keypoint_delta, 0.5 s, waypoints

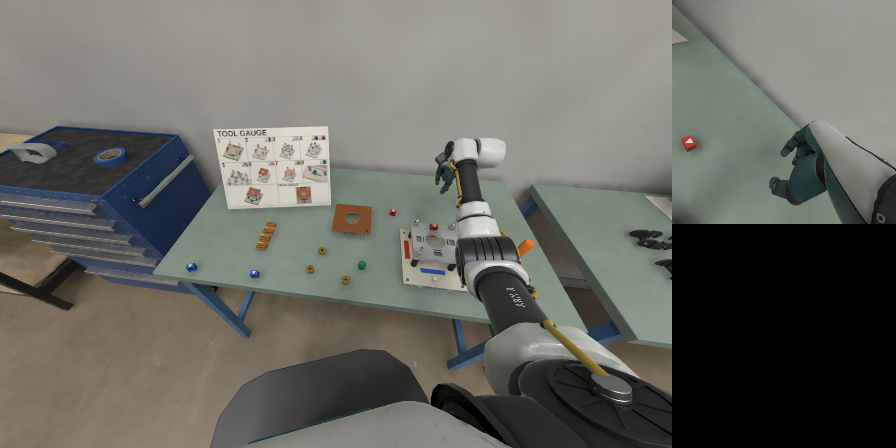R 372 515 631, 0 100 0, -3 0 100, 20, tips 15 22 125, 15 72 126, 6 43 74, -10 40 66, -22 39 60. Base. Head -12 48. Camera 1502, 0 75 66, 100 0 0

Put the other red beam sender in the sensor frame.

R473510498496500494503500506t500496500i500504500m499500500r500500500l500499499 B500500500
